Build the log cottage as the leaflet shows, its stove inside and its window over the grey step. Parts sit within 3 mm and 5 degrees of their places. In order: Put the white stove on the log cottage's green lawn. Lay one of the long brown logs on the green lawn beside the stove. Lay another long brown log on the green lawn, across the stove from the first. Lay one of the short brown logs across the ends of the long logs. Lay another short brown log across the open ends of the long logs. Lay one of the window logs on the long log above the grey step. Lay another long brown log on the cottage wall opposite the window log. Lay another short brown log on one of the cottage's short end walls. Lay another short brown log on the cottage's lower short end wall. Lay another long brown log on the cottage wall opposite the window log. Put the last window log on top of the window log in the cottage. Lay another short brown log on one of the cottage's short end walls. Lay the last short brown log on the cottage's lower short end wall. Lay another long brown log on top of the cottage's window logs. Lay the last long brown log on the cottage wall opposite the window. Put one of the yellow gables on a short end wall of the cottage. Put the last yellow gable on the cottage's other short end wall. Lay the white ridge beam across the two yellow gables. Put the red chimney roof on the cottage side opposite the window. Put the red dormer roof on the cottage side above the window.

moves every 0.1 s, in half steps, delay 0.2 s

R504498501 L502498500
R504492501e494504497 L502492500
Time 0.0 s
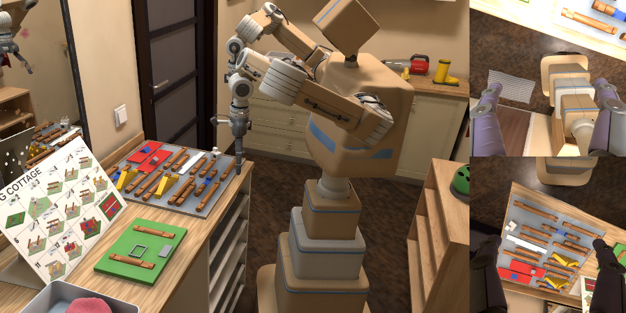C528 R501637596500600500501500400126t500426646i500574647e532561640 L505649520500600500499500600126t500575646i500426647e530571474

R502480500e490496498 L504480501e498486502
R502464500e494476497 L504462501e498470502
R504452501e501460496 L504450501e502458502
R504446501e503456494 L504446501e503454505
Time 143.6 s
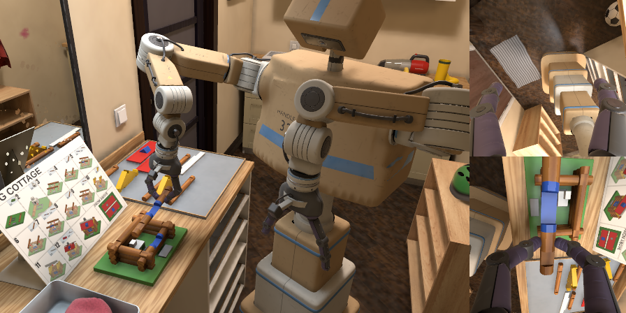C528 R450662484485599505406484531016t500484645i500516646e445569525 L533636406500600500427500568126t500575646i500426647e584558392

R502498500e504516503 L502524500e498530502
Re504512501 L504520503e498524502
L504514503e498518500
R504500501 L502508500e496512499
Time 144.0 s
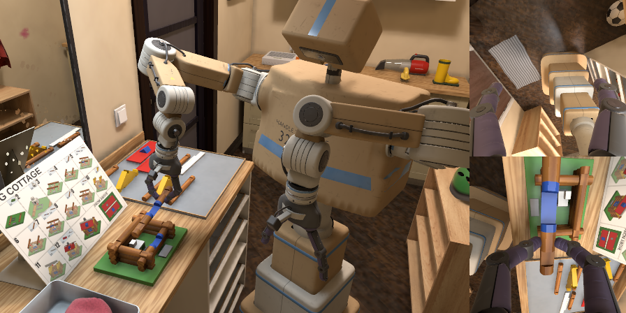C528 R450662484485599505406484531016t500484645i500516646e446573526 L533643405500600500427500568126t500575646i500426647e584565392

R504500501
hold
R502498502
hold
hold
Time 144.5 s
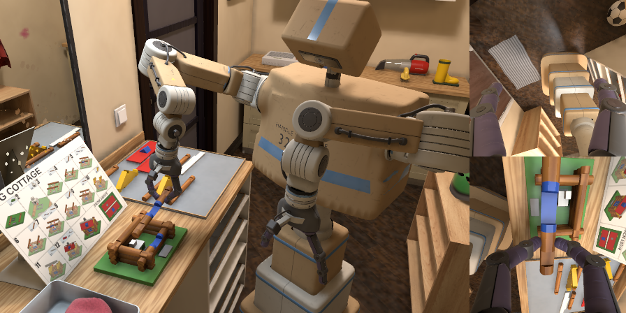C528 R450662484485599506406484531016t500484645i500516646e446573526 L533644405500600500427500568126t500575646i500426647e584567392

hold
B499500495
B497499482
B494497467
B492496452
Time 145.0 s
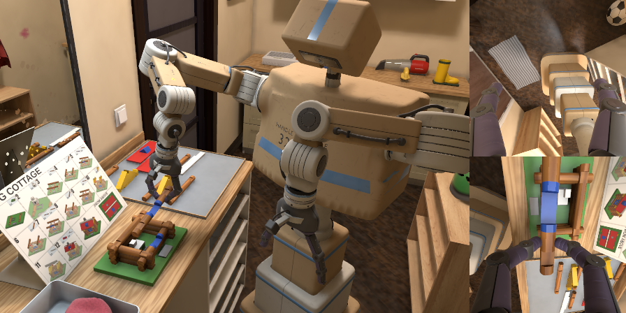C528 R450662485485599506407484533016t500484645i500516646e447574527 L532644406500600500428500569126t500575646i500426647e583567392

B490495441
B488494433
B487494430
B488495432
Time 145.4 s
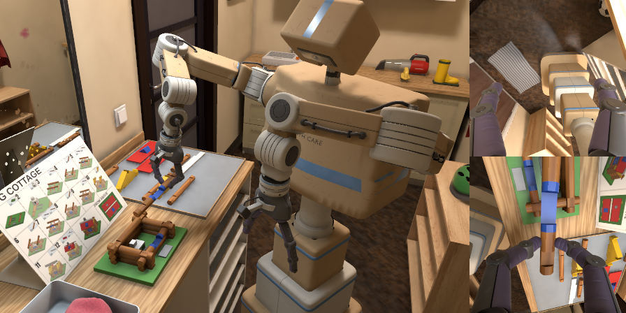C528 R451662508486599508413484546016t500484645i500516646e452573547 L519644417500600500439500580126t500575646i500426647e569567394

B489495437
B491496447
B493497459
B495498475
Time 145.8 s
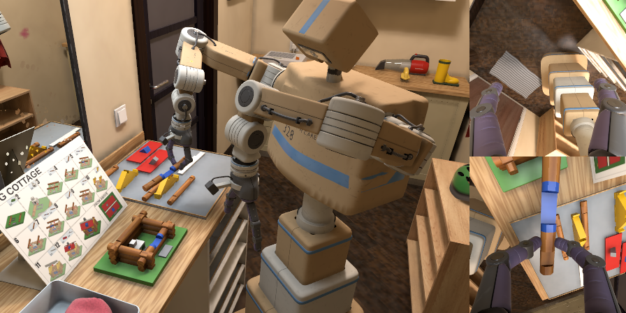C528 R456662536488599510424484563016t500484645i500516646e466574574 L505644433500600500456500590126t500575646i500426647e550567401

B498498488
B500497488
B500495475
B499491460
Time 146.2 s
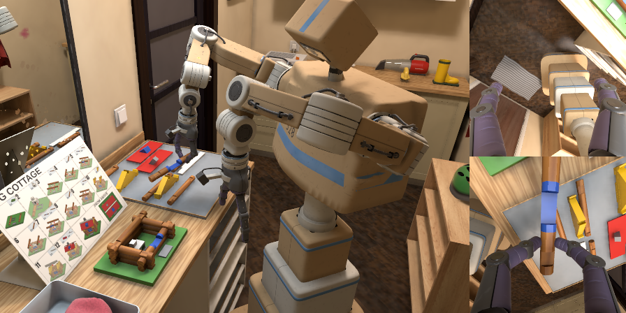C528 R459662545489599511428484568016t500484645i500516646e473574585 L501644439500600500462500593126t500575646i500426647e542567405

B499488446
B498486436
B498485432
B498485431
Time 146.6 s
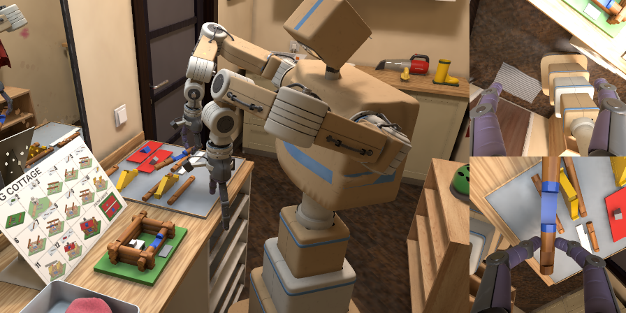C528 R463662564491599513438484577016t500484645i500516646e481574599 L491644453500600500475500597126t500575646i500426647e529567413

B498486436
B499488444
L505498497 B499490455
B499493470
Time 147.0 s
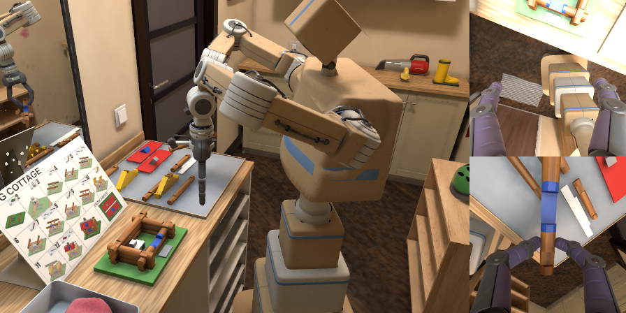C528 R474662591493599514454484588016t500484645i500516646e499574622 L480644477500600500495500600126t500575646i500426647e508567430

B500497486
hold
hold
hold
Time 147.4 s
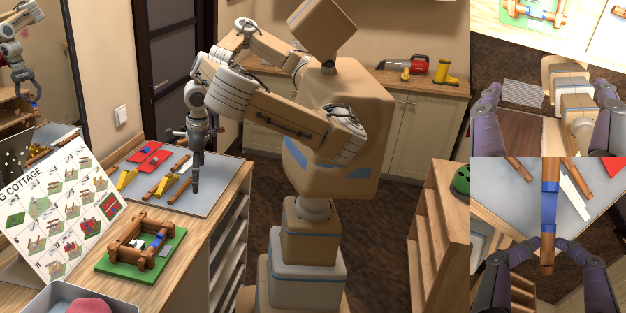C528 R480662601494599515461484591016t500484645i500516646e509574632 L477644487500600500502500600126t500575646i500426647e500567439

hold
hold
hold
hold
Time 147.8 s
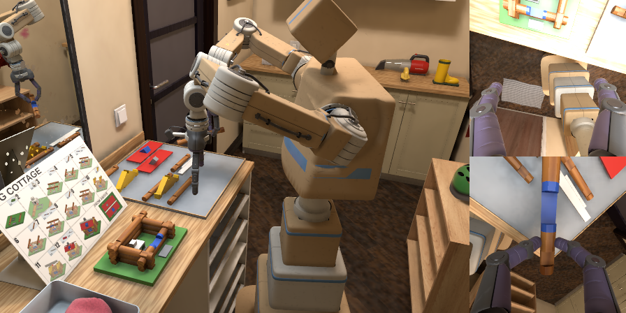C528 R480662600494599515461484591016t500484645i500516646e509574632 L477644486500600500502500600126t500575646i500426647e500567439

R502482490492504498500e507488503 Lt500489500i500511500
R502468480482508497500e518476512 Lt500488500i500512500
R503466464467512494500e524482521 Lt500489500i500511500
R502468447455518489500 L502498500502500500500t500492499i500510499
R499474441450520486500 L498494508510494502500t500494500i500511500e504498489
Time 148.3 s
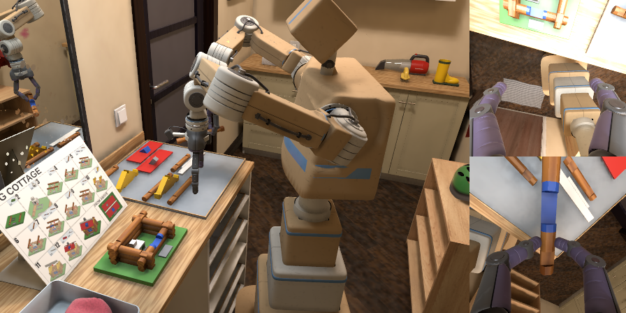C528 R480659598496600509463490593016t500484645i500516646e511571633 L477644486500600500502500600114t500566647i500435647e500567439

R498480436446520484500 L495490515520488504500t500495500i500511500e512494472
R501486433447520480500 L494496521534482504500t500494500i500512500e515506444
R501488433449520478500 L491506525548476503500t500493500i500512500e516532417
R501488431449518478500 L488510528557472501500t500492500i500512500e511568409
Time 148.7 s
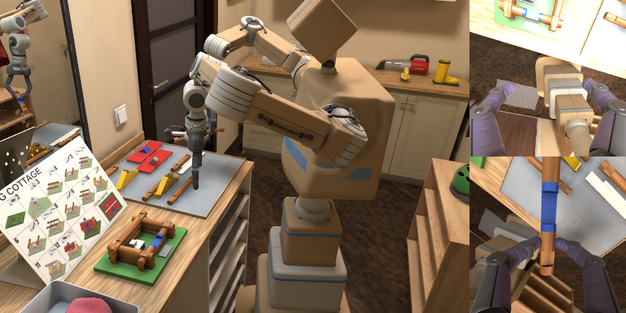C528 R480654585505596473477527594016t500484645i500516646e515574641 L476644488499600507498493600093t500557646i500447647e501566436

R501490429448518476500 L488514530559472499500t500492500i500512500
R501492433450516474500 L488516528558474497500t500492500i500512500
R501492433448516472500 L490516531560474495500t500492500i500512500
R501492433448514472500 L490516531561476491500t500492500i500512500
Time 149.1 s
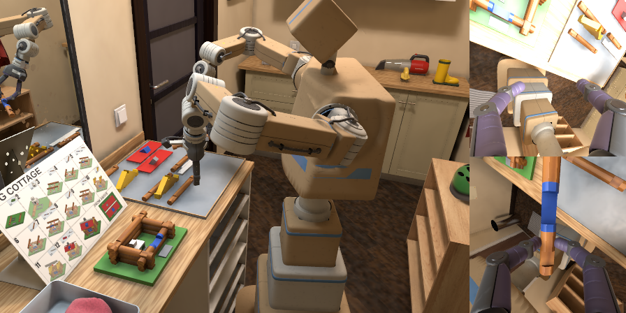C528 R480652569514578439497561579016t500484645i500516646e516585645 L473646496493590543480457588071t500548646i500461647e504578418

R501494431449512470500 L490518531561478489500t500489500i500505500
R501494429451510468500 L488520530561480487500t500488500i500505500
R501494429451508466500 L486522530562482485500t500488500i500504500
R502494427449506466500 L486522532562486485500t500497499i500506499
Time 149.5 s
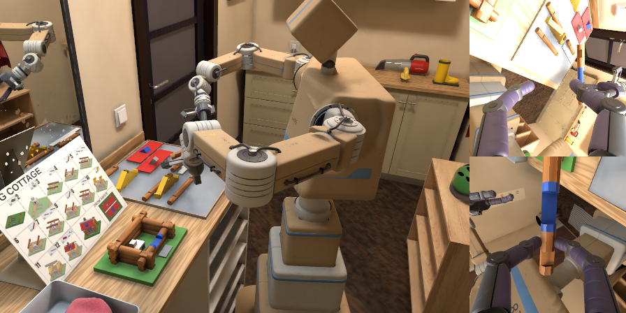C528 R479650554521547414520584551015t500484645i500516646e514601646 L470649504487565575463427557047t500537646i500474647e511597405

R503494431453506469500 L488522532558488485500t500487496i500523492
R503494442466504477500 L490520531543492490500t500496499i500505498
R503494454480502486500 L492516529525496495500t500485496i500517493
R503496474 L496508520t500502502i500488504
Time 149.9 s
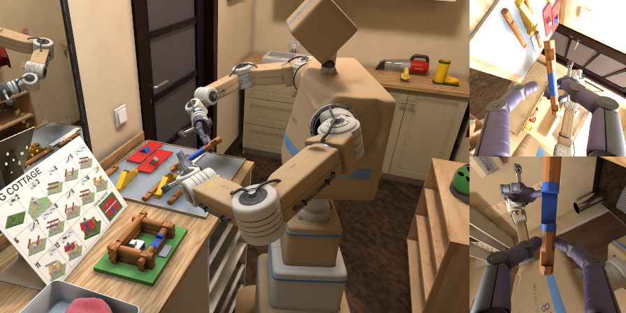C528 R479648539524511404543588520015t500484645i500516646e512620639 L466653511484529594449416518028t500526645i500482645e515616404

R503498493496502499500 L501500506504498499500
hold
L502498500
hold
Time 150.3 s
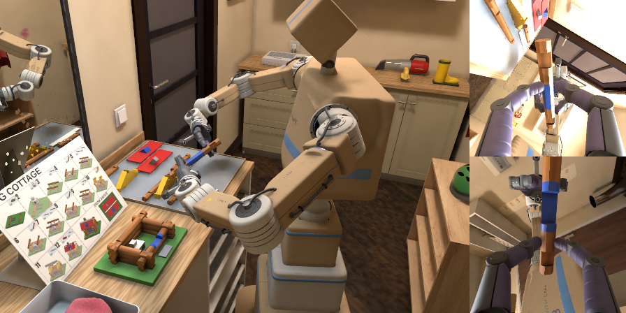C528 R479647532524500403548587512015t500484645i500516646e511625635 L465655515483519597447416507021t500521645i500484645e515623407

hold
hold
R504498503 L504496501
R505500505 L506494503
hold
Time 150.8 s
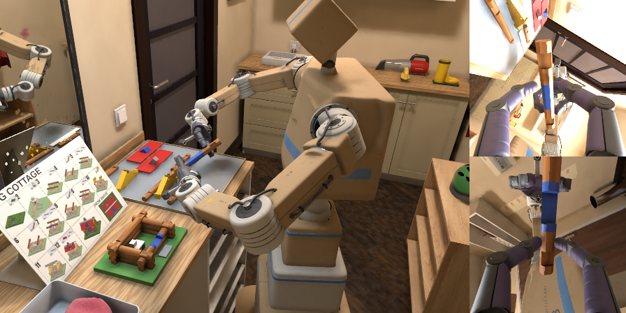C528 R479647532523500403548587512015t500484645i500516646e512626635 L465655515482519597447416507029t500523646i500478647e515623407

hold
hold
L504502509494488499500
L507504518488478498500e495496503
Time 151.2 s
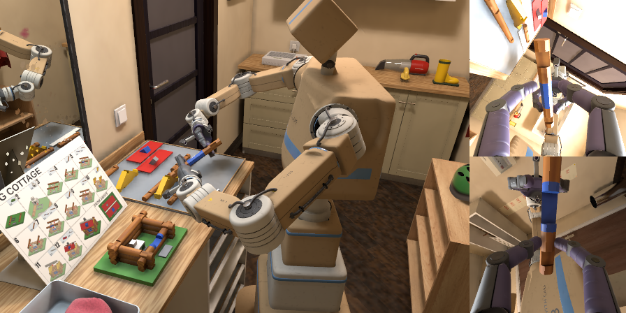C528 R480647533523500403548587512015t500484645i500516646e512626635 L465655515482519597447416507029t500523646i500478647e515623407

L504504523490484498500
L499504526
L496504520
L498502510
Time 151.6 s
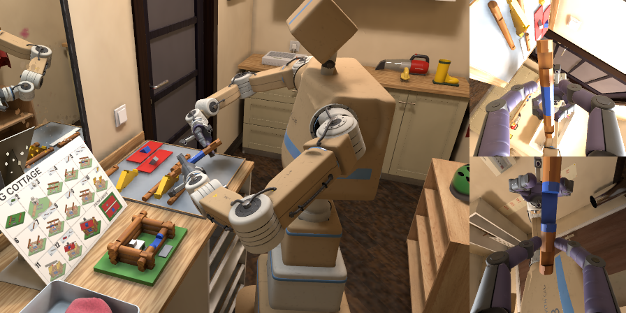C528 R480647533523500403548587512015t500484645i500516646e512626635 L465656518473524593445417506029t500523646i500478647e514622407

L501500504
hold
L504496501
hold
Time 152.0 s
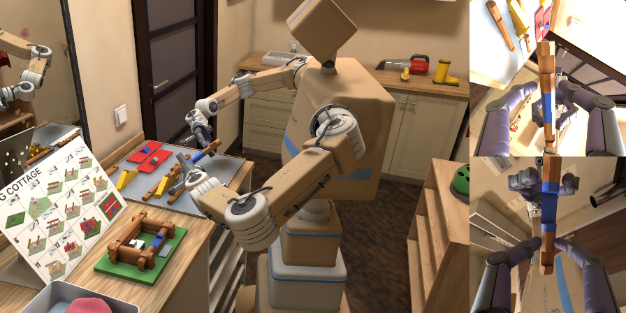C528 R480647533523500403548587512015t500484645i500516646e512626635 L464657521473525593445417506029t500523646i500478647e512624410

Lt500495500i500505500
hold
Li500505500
Lt500495500i500505500
Li500505500
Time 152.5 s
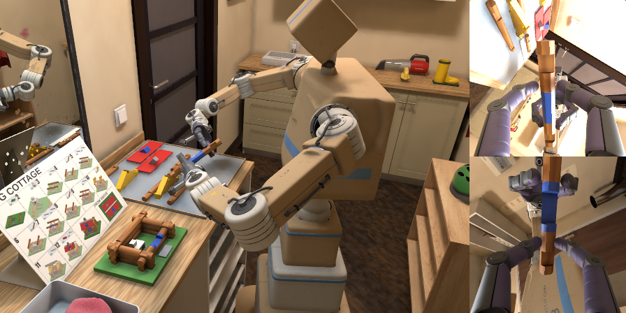C528 R480647533523500403548587512015t500484645i500516646e512626635 L465657521473525593445417506023t500520646i500481647e512624409

Lt500497499i500506498
Lt500490496i500517493
Lt500483492i500526487
Lt500481491i500527486
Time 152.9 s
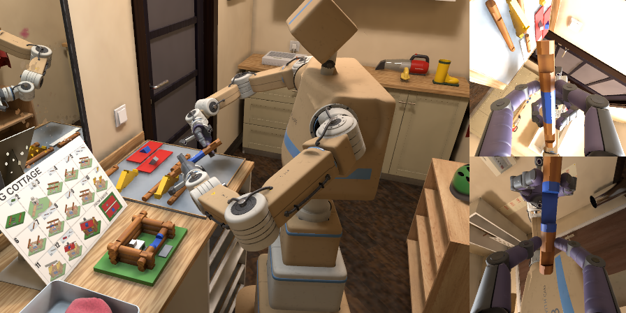C528 R480647533523500403548587512015t500484645i500516646e512626635 L465657521473525593445417506019t500517646i500483647e512624409

Lt500481491i500528486
hold
hold
Rt500507498i500490497
Rt500501500i500499500
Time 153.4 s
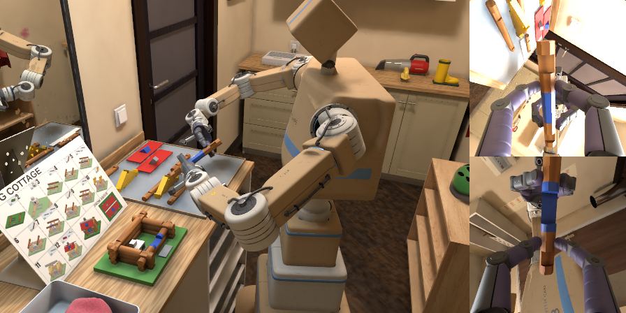C528 R480647533523500403548587512015t500484645i500516646e512626635 L465657521473525593445417506016t500516645i500484646e512624409

Rt500498500i500502500
Rt500496500i500504500
Rt500493500i500507500
Rt500493500i500507500
Ri500504500
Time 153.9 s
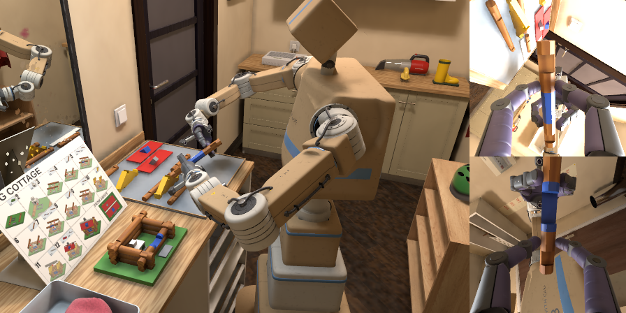C528 R480647533523500403548587512020t500482646i500519646e512626635 L465657521473525593445417506016t500516645i500484646e512624409

Rt500498500i500502500
R501496506
R499496518
R495498538
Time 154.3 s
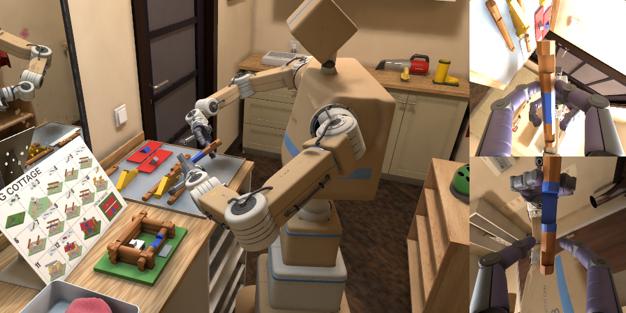C528 R480647533523500403548587512033t500475646i500524646e512626635 L465657521473525593445417506016t500516645i500484646e512624409

R488498561
R488490571510498502500 L499492494496500497500
R497480567529498506500 L494484480491498494500
R506482562547500511500 L485490462478496486500
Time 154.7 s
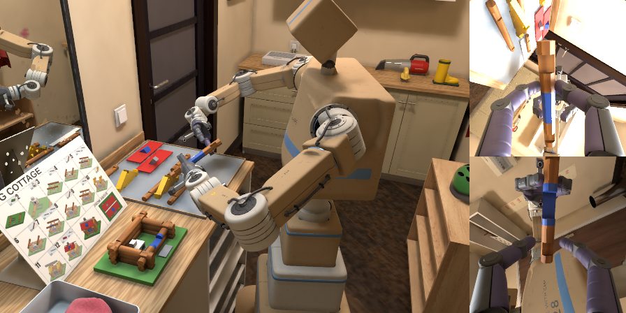C528 R478647541523500403548587512033t500475646i500525646e514624639 L465657521473525593445417506016t500516645i500484646e512624409

R508494565555500512500 L474508442464494477500
R506506566559498513500 L468524433457494471500
R506514564559498513500 L467534429453492471500
R506516564560498516500 L467538429449488470500
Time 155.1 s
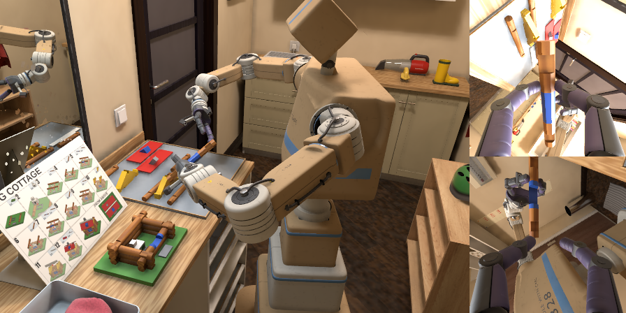C528 R478646556522530407543583536033t500475646i500525646e516607647 L461657514474542587436425517016t500516645i500484646e511615407

R508518563561498514500 L470538433451486470500
R508518565562498514500 L468540433448486472500
R508520563562498514500 L468542433448484474500
R506522562561498514500 L468542435448482476500
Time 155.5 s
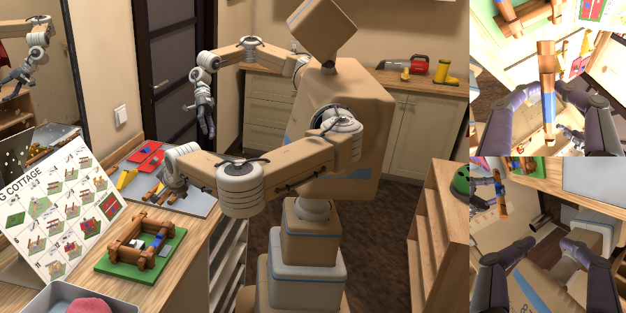C528 R478651570517567428535564568033t500475646i500525646e517591648 L454666498481573565420450532016t500516645i500484646e505604412

R507522560561498514500e484446464 L470544435447484478500
R509522561561498514500 L471550437447482480500
R508522563561500514500 L472556442446482482500
R506518554549500511500 L480550455456486487500
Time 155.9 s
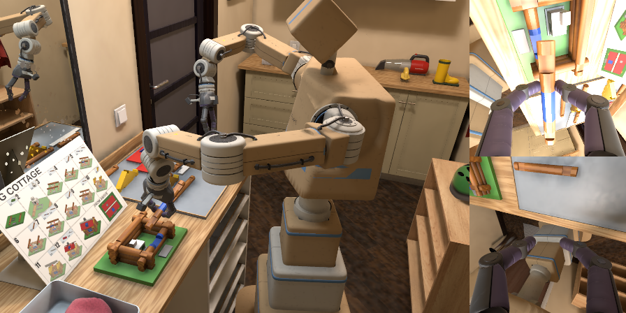C528 R479657585509592463530533590033t500475646i500525646e516579644 L447677483491594532409479535016t500516645i500484646e496596428

R506516544533498508500 L488540475472492495500
R507510530519498506500 L496530487486496499500
R504502513
R504498501502500500500
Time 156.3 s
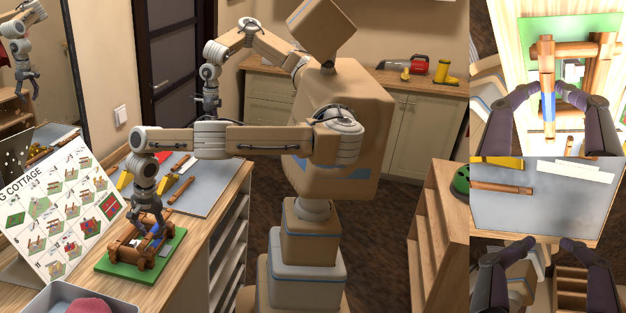C528 R479662598501600497528503596033t500475646i500525646e513574638 L442688472500600503404500528016t500516645i500484646e491600453

hold
hold
L504498499498500500500
hold
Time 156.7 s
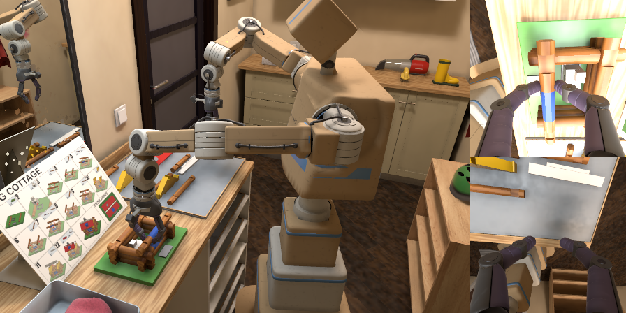C528 R480662600500600500528500596033t500475646i500525646e513574638 L441690471500600500404500528016t500516645i500484646e491601455

hold
R503498496
L507498497
hold
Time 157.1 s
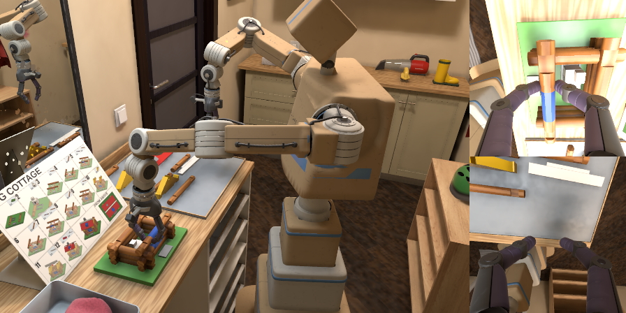C528 R480662600500600500528500596033t500475646i500525646e513574638 L441690472500600499404500528016t500516645i500484646e491602457

R502496498
L507498497502500500500
L509504498505500495500
L509506498506500491500
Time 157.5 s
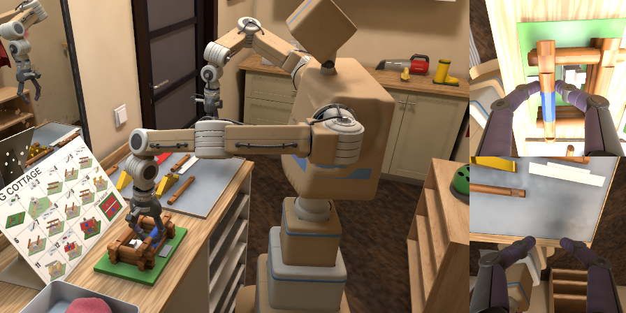C528 R480662600500600500528500596033t500475646i500525646e513574638 L441690471500600499404500528016t500516645i500484646e491602457

L504506499505500495500
L506510499502500498500
L509512498
L507510497
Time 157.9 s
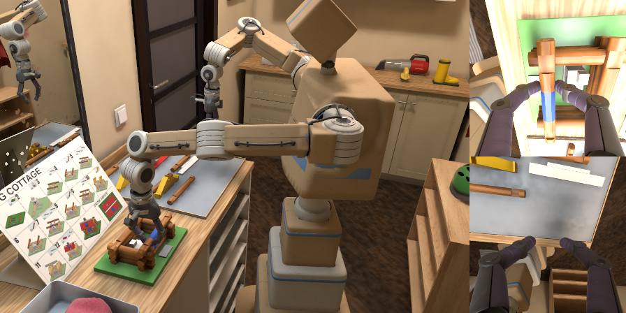C528 R480662600500600500528500596033t500475646i500525646e513574638 L441692472504600503404503528016t500516645i500484646e491605461

hold
L506500499
hold
hold
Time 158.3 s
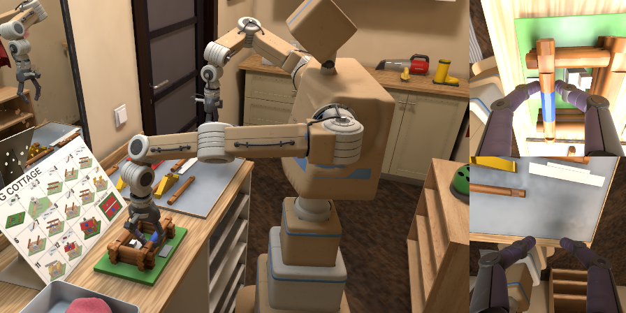C528 R480662600500600500528500596033t500475646i500525646e513574638 L441694471505600503404504528015t500516645i500484646e492607463

Lt500486495i500522491
Lt500495499i500508498
Lt500501500i500499500
Lt500503500i500497500
Lt500504500i500496500
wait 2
